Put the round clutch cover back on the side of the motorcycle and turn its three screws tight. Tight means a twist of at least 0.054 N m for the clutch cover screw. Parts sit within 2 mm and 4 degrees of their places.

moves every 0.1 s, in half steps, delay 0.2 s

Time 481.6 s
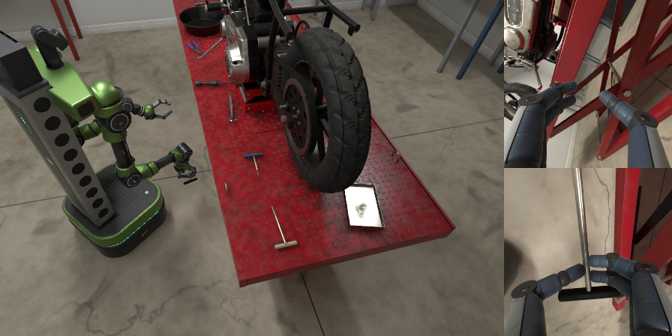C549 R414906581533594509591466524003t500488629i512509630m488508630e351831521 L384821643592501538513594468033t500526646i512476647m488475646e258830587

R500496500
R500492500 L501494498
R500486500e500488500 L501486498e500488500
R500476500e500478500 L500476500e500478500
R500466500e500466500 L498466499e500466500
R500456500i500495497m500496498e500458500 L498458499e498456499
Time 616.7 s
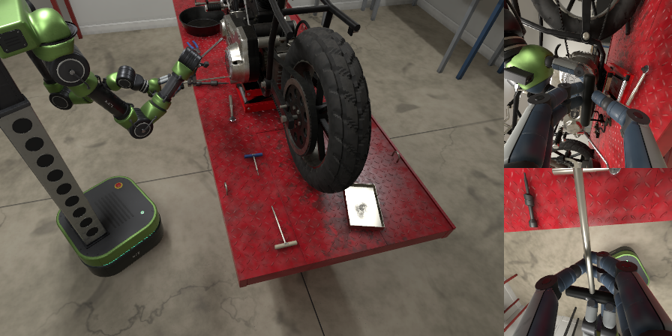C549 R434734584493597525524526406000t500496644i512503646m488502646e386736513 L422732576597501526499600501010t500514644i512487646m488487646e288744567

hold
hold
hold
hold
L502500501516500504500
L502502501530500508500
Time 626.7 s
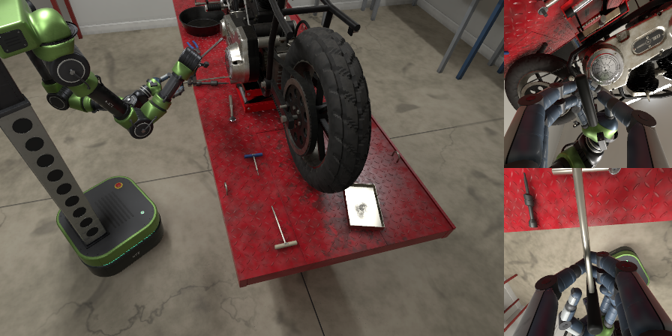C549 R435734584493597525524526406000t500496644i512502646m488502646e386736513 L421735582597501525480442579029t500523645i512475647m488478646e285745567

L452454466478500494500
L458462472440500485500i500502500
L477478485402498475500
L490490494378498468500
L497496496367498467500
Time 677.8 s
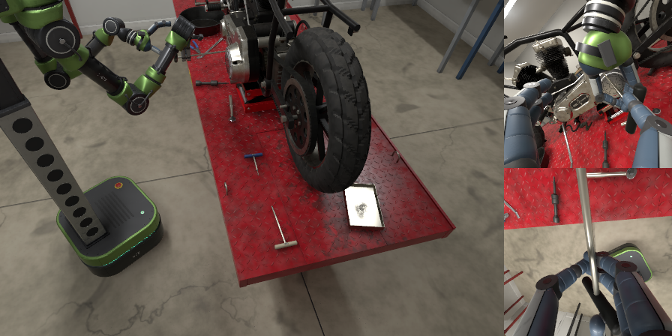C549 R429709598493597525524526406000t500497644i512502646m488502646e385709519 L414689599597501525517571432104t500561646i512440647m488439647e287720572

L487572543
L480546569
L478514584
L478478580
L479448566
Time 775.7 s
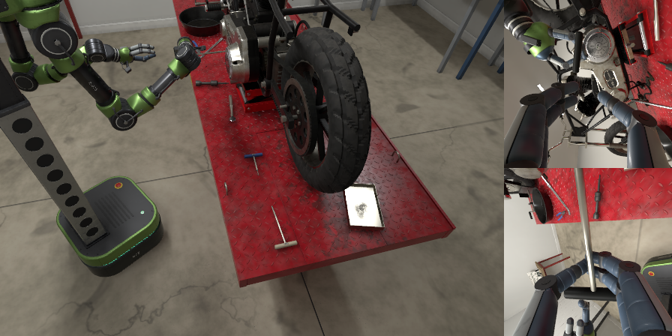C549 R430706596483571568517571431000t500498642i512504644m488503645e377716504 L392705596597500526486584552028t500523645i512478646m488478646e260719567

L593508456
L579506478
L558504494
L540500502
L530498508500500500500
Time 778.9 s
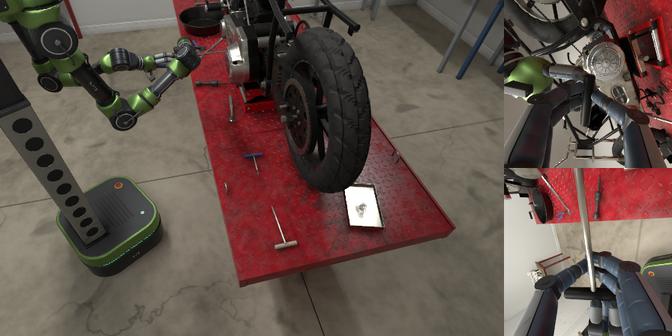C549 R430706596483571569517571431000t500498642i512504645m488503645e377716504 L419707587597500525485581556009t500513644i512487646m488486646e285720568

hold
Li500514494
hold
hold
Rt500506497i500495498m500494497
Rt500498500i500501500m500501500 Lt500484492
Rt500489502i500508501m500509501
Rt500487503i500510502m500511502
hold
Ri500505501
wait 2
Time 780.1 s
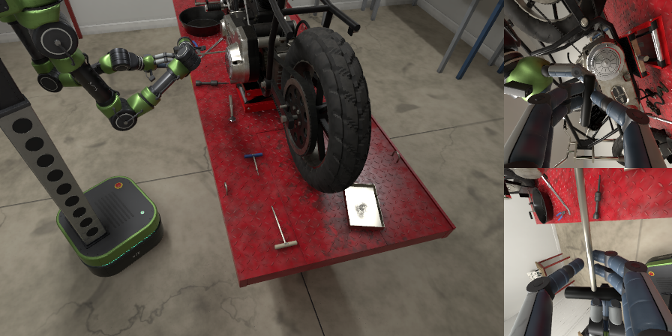C549 R430706596483571569517571431013t500485645i512514646m488514647e377716504 L419707587597500525485581556009t500513644i512487645m488487646e285720568

L497500501
R498496499 L497502505
L496504511
R499494497 L496506516
L495508518
R497494496 L496508519
R499496497 L497508514508500502500
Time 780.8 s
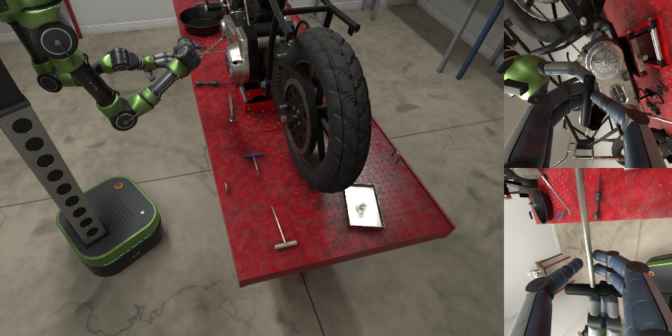C549 R430706596483571568517571431014t500484645i512515647m488515647e377716504 L418708589597500525486581556009t500513644i512487645m488487646e284720568

L499506511520500505500
L498506508530500508500t500482492m500515494
L499504506538500510500
L500502504543498510500
L501502503544498511500
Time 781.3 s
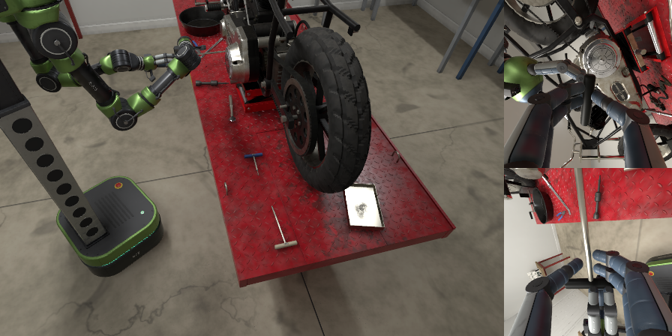C549 R430705596483571568517571431014t500484645i512515647m488515647e377716504 L418710591597500525484575564009t500513644i512488645m488487645e284720568

L501502503544498511500
L501502503544500511500
L501502503538500510500t500482492m500512495
L502502501527500506500
hold
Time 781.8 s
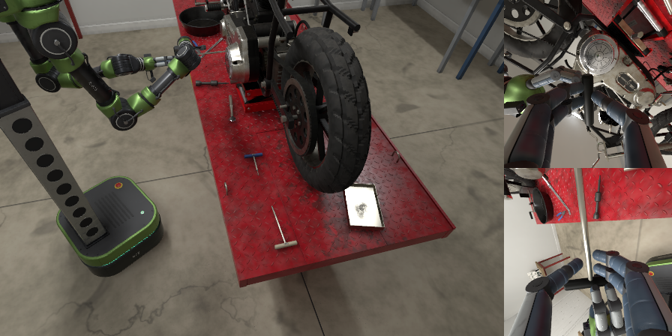C549 R430705596483571568517571431014t500484645i512515647m488515647e377716504 L417710592597500525479554582009t500513644i512486645m488489645e283720568

Lt500483492i500518493m500511495
hold
hold
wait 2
R498500499 L503500499488500498500
R499500497 L503498499473500494500
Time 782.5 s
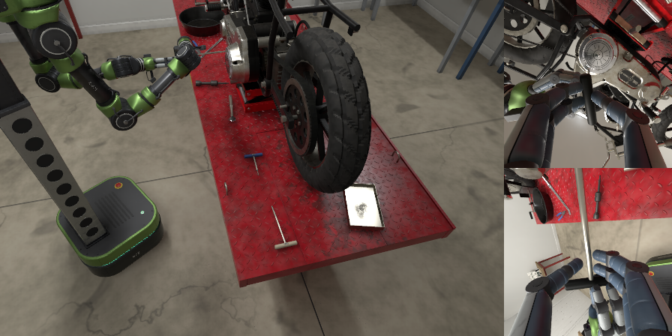C549 R430705596483571568517571431014t500484645i512515647m488515647e377716504 L417710592597500525478547586009t500513644i512485646m488489645e283720568

L504496497462500490500
L502496497458500488500
L502496497468500491500
hold
L503496499
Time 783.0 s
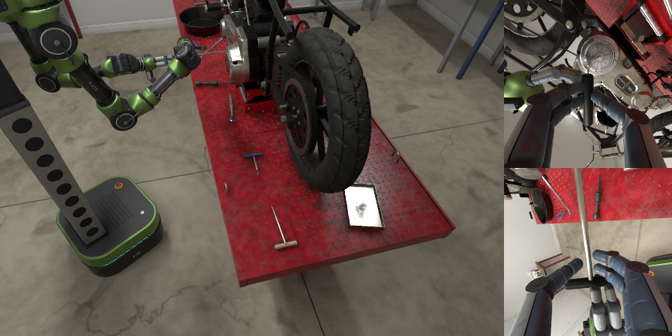C549 R430705596483571568517571431014t500484645i512515647m488515647e377716504 L417710592597500525481564574009t500513644i512486645m488488645e283720568

hold
Li500515494
hold
hold
R498500499
hold
hold
R497500501
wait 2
R497502501
R497504501
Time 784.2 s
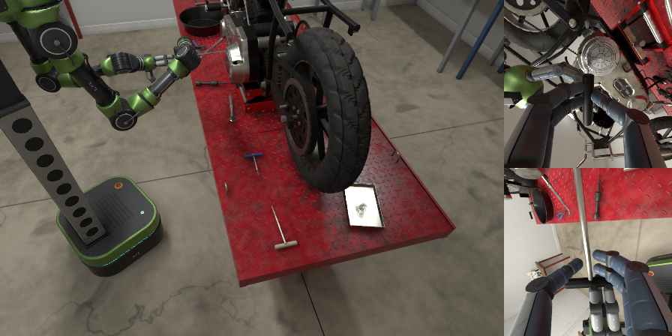C549 R430706596483571569517571431014t500484645i512515647m488515647e377716504 L417710591597500525482567572009t500513644i512487645m488488645e283720568

hold
hold
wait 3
Rt500505500i500495500m500495500
hold
Rt500505500i500495500m500494500
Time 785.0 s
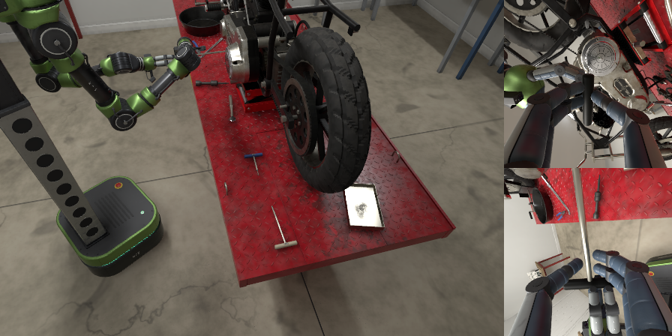C549 R430706596483571569517571431014t500484645i512515647m488515647e377716504 L417710591597500525482567572009t500513644i512487645m488488645e283720568

Ri500495500m500494500
Rt500501500i500499500m500498500
Rt500506497i500496498m500495497
Rt500511495i500493497m500492496
Rt500514494i500490496m500489495
Rt500512494
Rm500489495
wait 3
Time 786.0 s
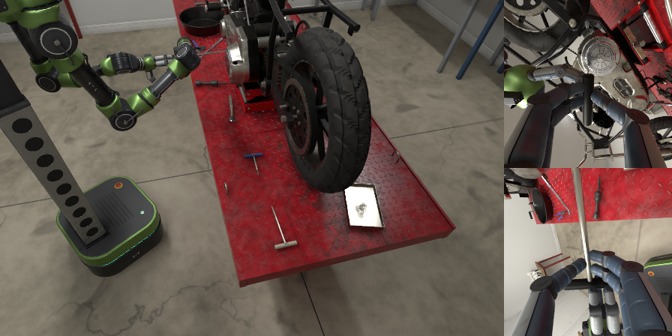C549 R430706596483571568517571431003t500489645i512510647m488510647e377716504 L417710591597500525482567572009t500513644i512486645m488488645e283720568

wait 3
Lt500491497i500508497m500506498
Lt500500501i500501500m500501500
Lt500502500i500499500m500499500
Lt500502500i500497500m500497500
Lt500503499i500496500m500496500
Lt500503500i500496500m500496500
hold
Li500499500
Lt500502500i500499500m500498500
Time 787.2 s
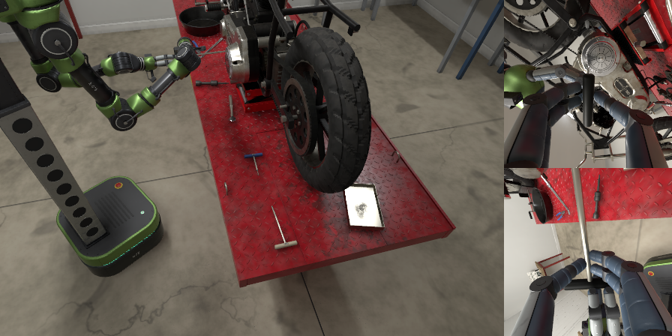C549 R430706596483571568517571431003t500489645i512510647m488510647e377716503 L418710592597500525482567572020t500518644i512481646m488482645e284720568

Lt500503501i500499501m500497501
Lt500503501i500498501
Lm500498501
hold
Lt500501500m500499500
hold
Rt500511495i500490495
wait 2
L484500496
L468500491
L440500489
L415498492
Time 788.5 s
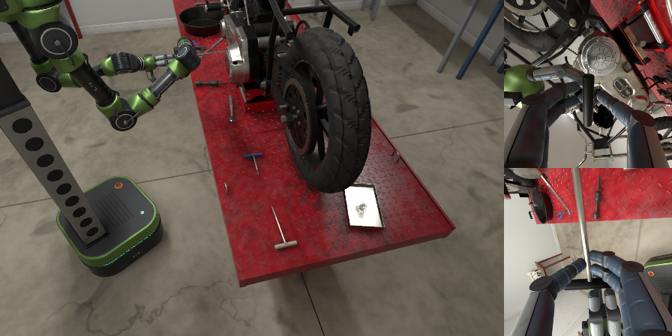C549 R430706596483571568517571431003t500489645i512509646m488510647e377716503 L418710591597500525482567572026t500522645i512479646m488479646e283720568

L400492506495500497500
L393484523490500497500
R496498500 L397478541484498496500
R492498498 L402474553482498495500
R488498498 L406472562480500495500
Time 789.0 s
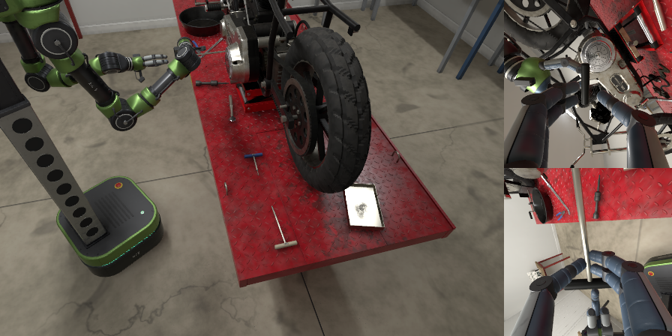C549 R430706596483571568517571431003t500489645i512509646m488510647e377716503 L403710591597500525482569570026t500522645i512479646m488479646e269720568

R482498495 L407472565480500495500
R478498494 L406472566479500493500
R474496493 L409474564481500494500
R473496492 L431480546485500494500
R471498491 L459486528
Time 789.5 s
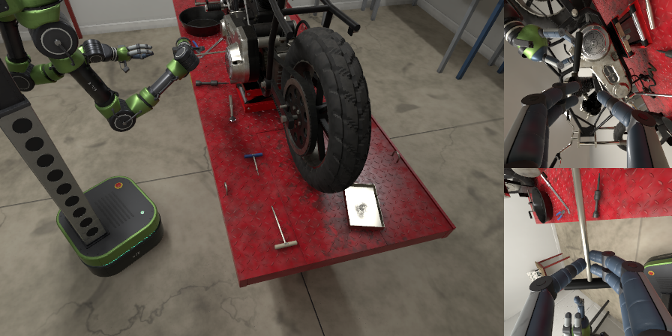C549 R428706595483571568517571431003t500489645i512510646m488510647e375717503 L386705602597501525484578561026t500522645i512479646m488479646e253717564

R477498492
hold
L497498501500498500500
hold
hold
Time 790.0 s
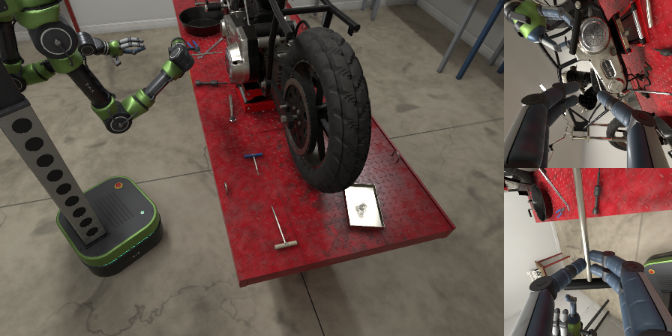C549 R423706594483571568517571431003t500489645i512510646m488510647e372718501 L377702608597500525486582556026t500522645i512479646m488479646e248715558

hold
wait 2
R498502499 L499502497
R498512499e502512501 L498512499e500514500
R498526499e502528501 L498526499e500528500
R498542499e502544501 L498544499e500544500
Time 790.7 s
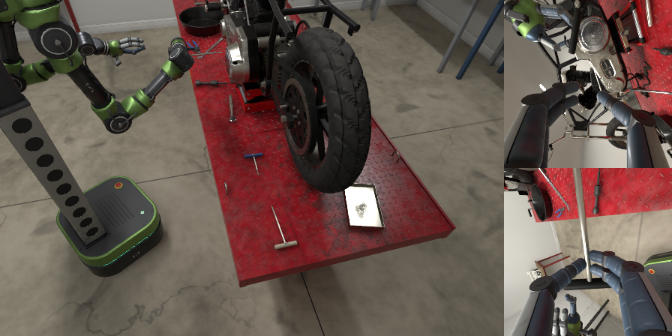C549 R423706594483571568517571431003t500489645i512510646m488510647e372718501 L377703608597500525485582556026t500522645i512479646m488479646e248715558

R498558499e500554500 L498560499e498552499
R498566499e498558499 L498568499e497556498
R498566499e498560499 L498566499e498558499
R498560499e500560500 L498562499e498560499
R498560499e500560500 L497562498e500560500
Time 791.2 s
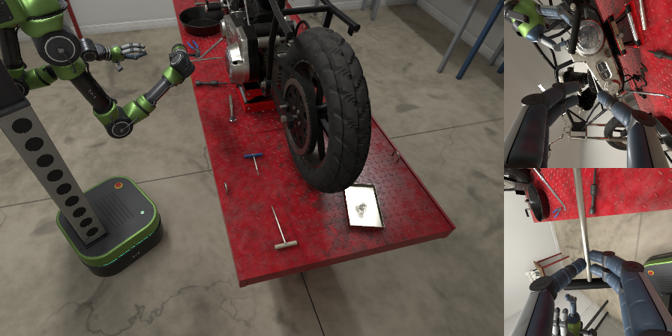C549 R423715594483571568517571431003t500489645i512510646m488510647e371725501 L377711609597500525486582556026t500522645i512479646m488479646e248722558

R498558499e502560501 L498560499e500560500
R498558499t500511496m500488495e502560501 L499558497e500560500
R498556499e502558501 L499556497e502560501
R498556499e502558501 L498556499e502560501
R498556499e502558501 L498556499e500560500
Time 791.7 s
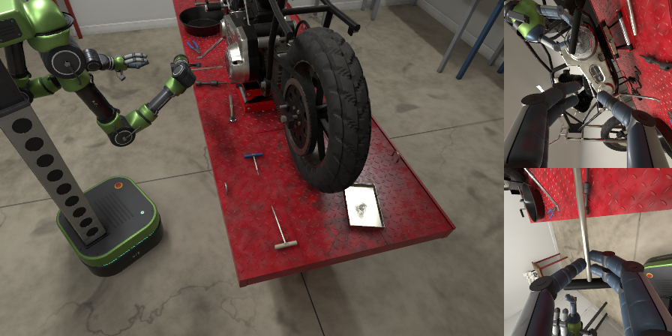C549 R423726594483571568517571431003t500489645i512510646m488510647e371736501 L377723609597500525486582556026t500522645i512479646m488479646e247733558

R499556497e502558501 L498556499e501560498
R499552497e503558502 L498552499e502560501
R499542497e507556504 L498544499e504560500
R498526499e507540504 L498528499e504544500
hold
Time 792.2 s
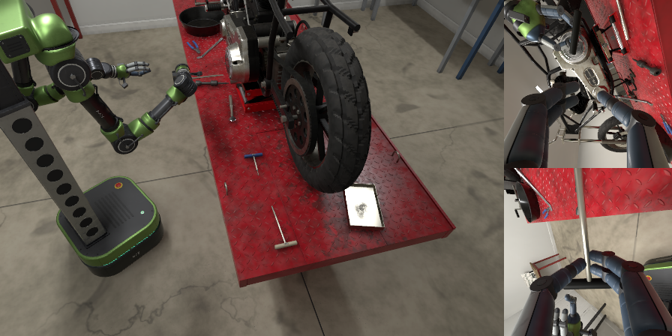C549 R423738594483571568517571431003t500489645i512510646m488509647e371750501 L377735608597500525486582556026t500522645i512479646m488479646e248747558

hold
hold
hold
R497510498494500499500
R497520501488500498500
